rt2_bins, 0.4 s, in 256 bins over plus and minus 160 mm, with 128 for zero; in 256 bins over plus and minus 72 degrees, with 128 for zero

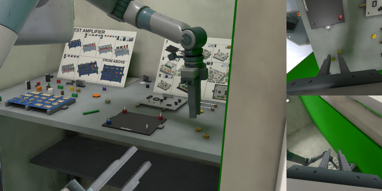R 221 -216 169, 81 36 46, 58 -43 -69, 30. L 567 189 81, 5 -6 -100, 74 68 0, 29. Base. Camera 23 -802 512, 32 89 -31, 94 -33 1

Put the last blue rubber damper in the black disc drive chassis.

0 128 128 128 128 128 128 195 159 57 126 124 124 129 197 128 128 128
